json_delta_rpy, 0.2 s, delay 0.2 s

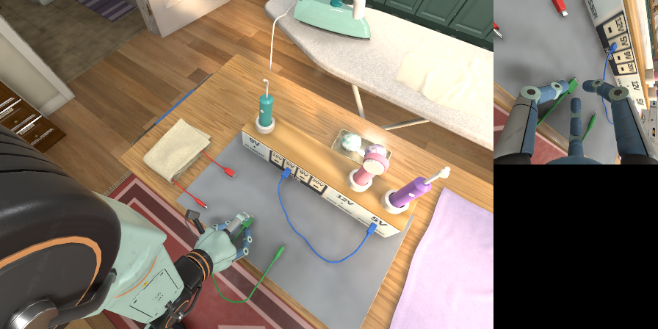R 484 -42 47, 78 -11 -61, 18 -90 40, 26, tips 0 -21 147, 18 11 147, -18 11 146. Base. Camera 379 -141 661, 37 25 -89, 51 -86 -3

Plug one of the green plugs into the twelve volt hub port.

{"arm": {"position": {"x": 4.3, "y": -1.1, "z": -3.0}, "grip": 0.19}}
